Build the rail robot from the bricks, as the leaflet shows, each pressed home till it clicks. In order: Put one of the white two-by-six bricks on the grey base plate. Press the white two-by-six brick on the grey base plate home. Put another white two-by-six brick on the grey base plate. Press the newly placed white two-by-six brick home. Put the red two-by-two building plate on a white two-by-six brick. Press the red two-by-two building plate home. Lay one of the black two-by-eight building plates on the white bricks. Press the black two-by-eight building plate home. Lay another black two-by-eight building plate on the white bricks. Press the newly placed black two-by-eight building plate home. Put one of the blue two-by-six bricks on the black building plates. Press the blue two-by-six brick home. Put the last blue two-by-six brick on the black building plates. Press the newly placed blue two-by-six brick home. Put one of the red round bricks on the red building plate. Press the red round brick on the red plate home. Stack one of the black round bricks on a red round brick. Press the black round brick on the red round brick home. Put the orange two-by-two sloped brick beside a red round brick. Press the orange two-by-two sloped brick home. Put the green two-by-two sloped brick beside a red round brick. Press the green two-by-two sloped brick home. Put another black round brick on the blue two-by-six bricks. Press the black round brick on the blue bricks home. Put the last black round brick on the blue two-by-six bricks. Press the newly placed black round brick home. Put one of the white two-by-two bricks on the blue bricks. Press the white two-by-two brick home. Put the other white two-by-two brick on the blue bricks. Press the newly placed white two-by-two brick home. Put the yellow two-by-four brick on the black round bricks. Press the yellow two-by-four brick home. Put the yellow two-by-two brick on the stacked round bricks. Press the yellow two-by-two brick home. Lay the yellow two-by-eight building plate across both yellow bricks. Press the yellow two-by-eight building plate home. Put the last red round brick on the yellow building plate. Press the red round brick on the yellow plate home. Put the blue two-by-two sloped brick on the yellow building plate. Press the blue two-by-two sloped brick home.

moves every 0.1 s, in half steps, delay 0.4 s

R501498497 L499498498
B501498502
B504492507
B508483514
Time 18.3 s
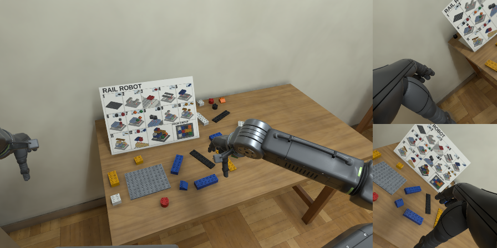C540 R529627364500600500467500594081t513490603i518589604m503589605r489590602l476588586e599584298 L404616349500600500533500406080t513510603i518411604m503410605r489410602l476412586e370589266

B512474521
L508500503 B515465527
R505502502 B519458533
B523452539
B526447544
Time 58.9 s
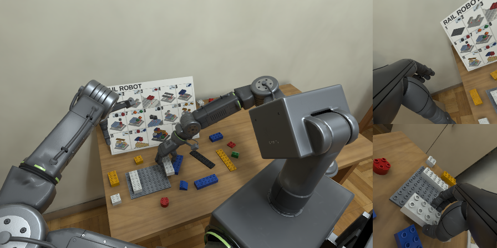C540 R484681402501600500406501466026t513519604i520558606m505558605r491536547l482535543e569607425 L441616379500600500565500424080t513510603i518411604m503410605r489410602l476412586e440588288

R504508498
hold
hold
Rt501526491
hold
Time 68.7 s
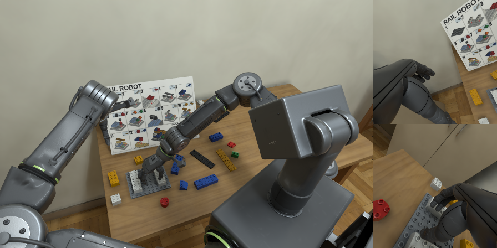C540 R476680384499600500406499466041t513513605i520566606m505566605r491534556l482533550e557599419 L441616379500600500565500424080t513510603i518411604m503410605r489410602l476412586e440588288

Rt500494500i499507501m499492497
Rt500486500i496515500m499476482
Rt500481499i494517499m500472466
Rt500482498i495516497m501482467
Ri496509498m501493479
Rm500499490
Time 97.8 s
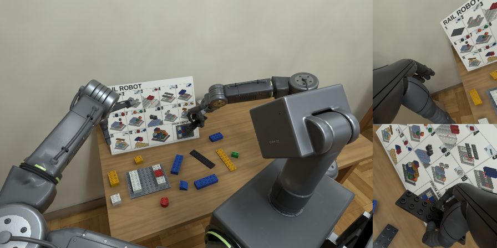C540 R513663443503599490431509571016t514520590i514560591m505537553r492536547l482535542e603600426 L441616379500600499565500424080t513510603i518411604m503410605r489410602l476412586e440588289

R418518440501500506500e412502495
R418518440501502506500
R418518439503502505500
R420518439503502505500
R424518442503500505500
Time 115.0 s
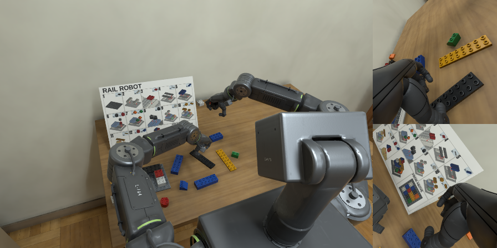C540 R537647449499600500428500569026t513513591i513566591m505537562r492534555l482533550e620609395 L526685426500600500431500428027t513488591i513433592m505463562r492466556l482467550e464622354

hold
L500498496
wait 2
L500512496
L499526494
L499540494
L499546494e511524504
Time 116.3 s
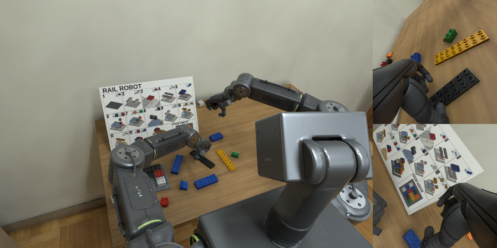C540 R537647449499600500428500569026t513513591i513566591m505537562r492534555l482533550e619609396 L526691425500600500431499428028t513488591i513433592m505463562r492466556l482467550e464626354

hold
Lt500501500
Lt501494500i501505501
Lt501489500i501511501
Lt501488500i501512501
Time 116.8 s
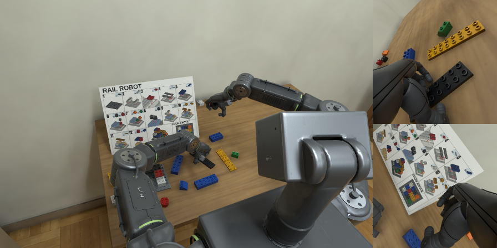C540 R537647448499600500428499569026t513513591i513566591m505537562r492534555l482533550e619609396 L526696425500600500431500428027t513488591i513433591m505463562r492466556l482467550e465628354

Lt500497499i500503499
Lt500493497i501507497m500500498r500500498l500500498
Lt502486494i503514493m500500497
Lt502484494i503516493r500500497l501500498
Lt502482493i503519492m500500497l501500498
L500496496t502482493r500500498
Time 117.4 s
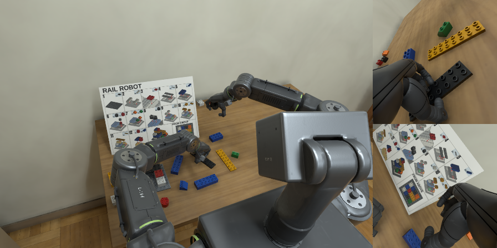C540 R537647448499600500428499569026t513513591i513566591m505537562r492534555l482533550e619609396 L526696425500600500431500428016t513480590i514439591m505463562r492466556l482467550e465628354

L498490496m500500497r500500498l500500498
L498478496r500500498l500500498
L498466496
L501458497t501481491m500500498r500500498l500499498
L501456497
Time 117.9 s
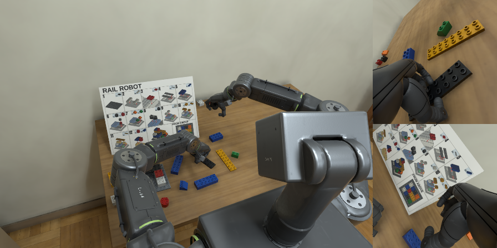C540 R537647448499600500428499569026t513513591i513566591m505537562r492534555l482533550e619609396 L526696425500600500431500428015t514480590i514440591m505463558r492466552l483467547e465628354

L501458497
L500464496m500500498r500499498l500499499
L500474496
L500484496
hold
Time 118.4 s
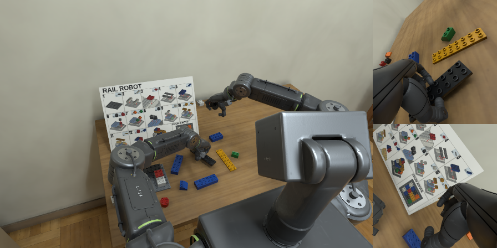C540 R537647448499600500428499569026t513513591i513566591m505537562r492534555l482533550e619609396 L526689425500600500431500428015t514480591i514440591m505463555r492467549l482466544e463623354

Lm500499499r499499499l500499499
hold
hold
L494488492500496500500t500484493i503516493r500499500
Re496504502 L484476486502492499500t500487495i502513495e482476491
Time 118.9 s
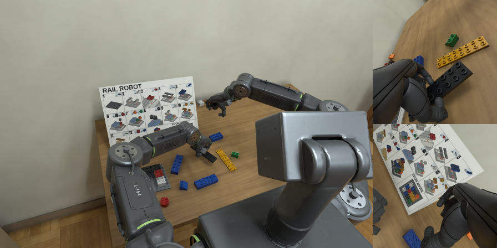C540 R537647449499600500428500569026t513513591i513566591m505537562r492534555l482533550e619609396 L526685425500600500431500428016t514480591i514440591m505463553r492465547l482465543e463622354

L469476473501482497500t500489495i502512496e465466484
L456484462501476497500t500490496i502510496
L444494455498470496500t500491496
L437498451498466496500t500492497i501509497
L436500449497464495500i501508497
L436502449497464495500
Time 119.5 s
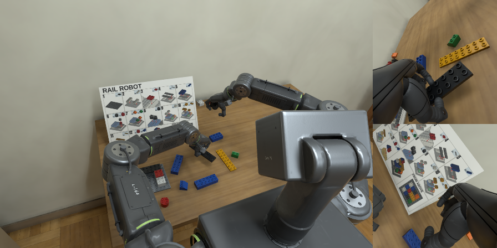C540 R537647449499600500428500569026t513513591i513566591m505537562r492534555l482533550e619609396 L523682423500600500435501424016t514480591i514440591m505462552r491464547l482464542e458617351

L437500451497464495500t500492497e449494456
Re497492499 L436498454498464496500i501507498
L437494451498464496500t501493498
L436492449496466497500
L435494450496466497500
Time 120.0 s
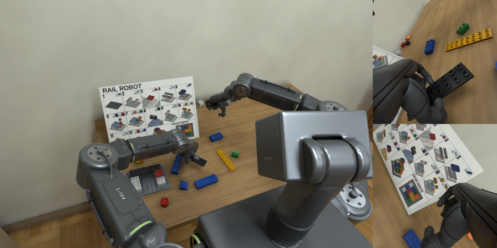C540 R537647448499600500428500569026t513513591i513566591m505537562r492534555l482533550e619610396 L511682413504600500456502410016t513480591i514441591m505462552r491464547l482464542e445614342

L435496452496466497500
L436498454498464496500
L439498455498464496500
R501498497 L438498453498464496500
L438498453498464496500e467504443
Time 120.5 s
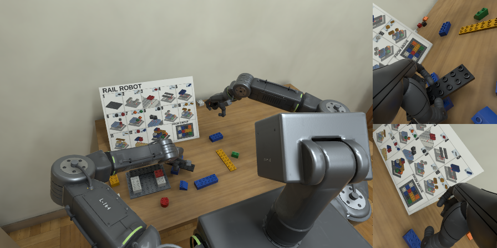C540 R536647448499600500428500569026t513513591i513566591m505537562r492534555l482533550e619608395 L497681403506600500481501402016t514480591i514441591m505462552r491464547l482464542e435614331

L436498454498464496500e473502446
L437498455498466496500e475502446
L439498459496468497500e479504450
L445502463496470497500e481504454
L458512470498476496500e487506466
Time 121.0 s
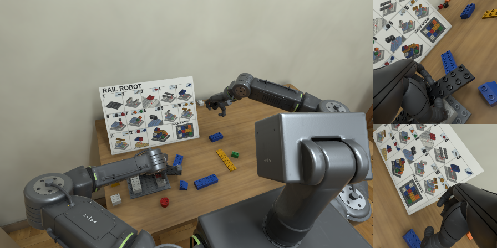C540 R536647448499600500428500569026t513513591i513566591m505537562r492534555l482533550e619608395 L484681393509600501507501400016t514480591i514441591m505462552r491464547l482464542e427616318

L471524479499484498500
L487526487
L495522494
L501514497
hold
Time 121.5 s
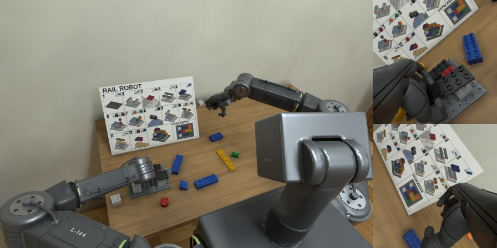C540 R536647448499600500428500569026t513513591i513566591m505537562r492534555l482533550e619608395 L473682386512599502528499404016t514480591i514441591m505462552r491464547l482464542e423617309

hold
hold
L501498497
hold
hold
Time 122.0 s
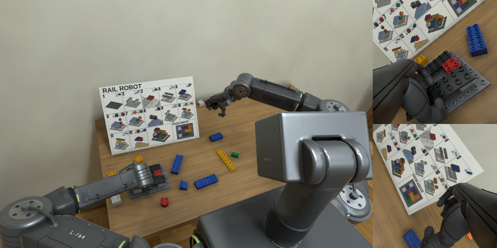C540 R536647448499600500428500569026t513513591i513566591m505537562r492534555l482533550e619608395 L472685385512599502530499405016t514480591i514441591m505462552r491464547l482464542e423619309

L502498499
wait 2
L501504502496496497500
L498508505494494492500
L497512508490492489500
L496510509490492489500
L497508504
L498504501
L501502497
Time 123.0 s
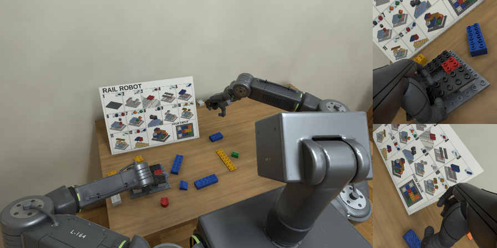C540 R536647448499600500428500569026t513513591i513566591m505537562r492534555l482533550e619608395 L472686385514599500532496405016t514480591i514441591m505462552r491464547l482464542e424619310

hold
hold
L502500499
hold
L501500502
hold
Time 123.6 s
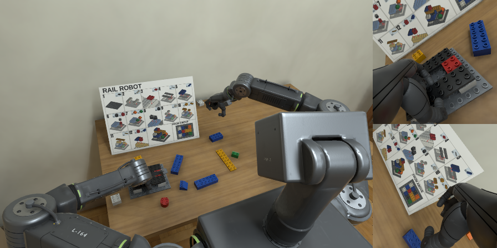C540 R536647448499600500428500569026t513513591i513566591m505537562r492534555l482533550e619608395 L471688386518598497535491407016t514480591i514441591m505462552r491464547l482464542e424619310

L499500503
L498500501
L497500499
L498502496
L500502496
L503502496
L503504496
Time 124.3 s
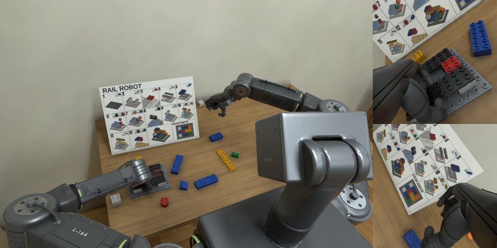C540 R537647448499600500428500569026t513513591i513566591m505537562r492534555l482533550e619608395 L471688387518598497534491407016t514480591i514441591m505462552r491464547l482464542e424619311

L504504496
L504506496
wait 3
L501502497t500497499i500503499
L501500497t500501500i500500501
Li500499500
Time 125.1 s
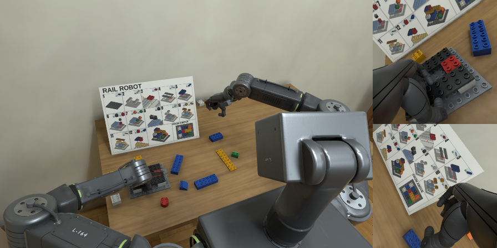C540 R536647448499600500428500569026t513513591i513566591m505537562r492534555l482533550e619608395 L472688386518598497535491407016t513480590i514441591m505462552r491464547l482464542e424620311

L500500496t500502500i500498500
Lt500503501i500497500
L499496498t500504500i500497500
L499482498t499505500i499495500m500501504r500500502l500501503
L500470500501500502500t501498500i500503500m500501510r500502508l501503508
L503470505506498513500i500503500l501502507
L504480516512498523500t501489498i501510497m500500504r500501504l501501503
L505488529516498532500t500498500i500503500m500500502r500500502l500500501
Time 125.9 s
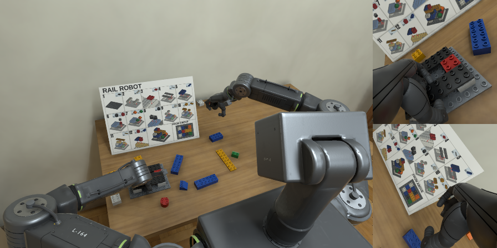C540 R536647448499600500428500569026t513513591i513566591m505537562r492534555l482533550e619608395 L471688386518598497535491407022t513484590i514437591m505462552r491464547l482464543e424620310

L503494537517498534500t500498499i501504499m500500501e522498552
L501498529513498525500t500493498i501508498m500500498r500500499l500500499
L499502516t500502501i500500501m500500501r500500501l500500501
L500506504t500503501i499496502m500500501
L501510497r500500501l500500501
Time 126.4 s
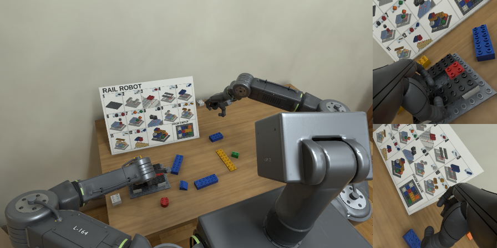C540 R536647448500600500428500569026t513513591i513566591m505537562r492534555l482533550e619608395 L471684390505600503536501407013t514478590i514442590m505464562r492466555l482467549e426619315

L501516497
L501520497
L499526498
L499530498
L497530499
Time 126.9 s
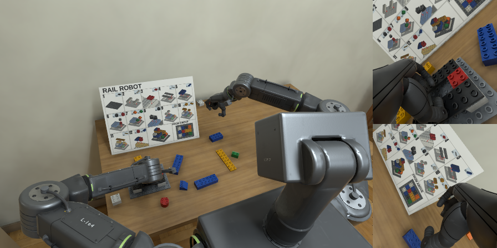C540 R536647448499600500428500569026t513513591i513566591m505537562r492534555l482533550e619608395 L471685393497600507536508407015t514480590i514441592m505463562r492466556l482467550e427619319

L497524499501500502500t501502504
L497508499t501503505
L498496496
L500490491t502504505
L504490485t502504505
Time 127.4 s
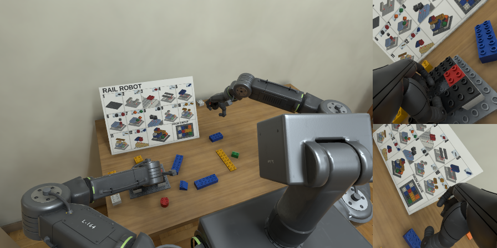C540 R537647448499600500428499569026t513513591i513566591m505537562r492534555l482533550e619608395 L471687392497600507536508407013t513478587i514441592m505463563r492466555l482467550e428620319

L504494482t501505504
L503498483
L503510487t500503501
L503520492
L502526495t499502500e504508507
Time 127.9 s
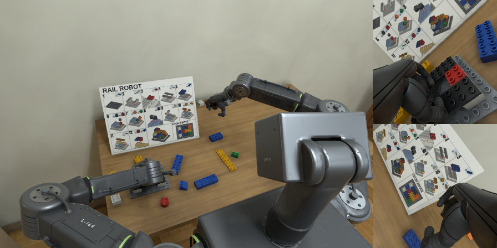C540 R536647449500600500428500569026t513513591i513566591m505537562r492534555l482533550e619608395 L471686391496600508536508407015t515480592i514441592m505463563r492466555l482467550e427620318

L501528497
hold
L497522499
L496510497t501505505
L496496496
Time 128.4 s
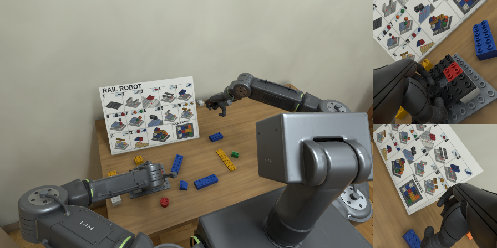C540 R537647448499600500428499569026t513513591i513566591m505537562r492534555l482533550e619608395 L472687390496600508536509407014t514479589i514441592m505463563r492466555l482467550e427620318

L494478492t501506506
L492464484
L489462470t500505503
L486470460t500498499
L489484465t500496497
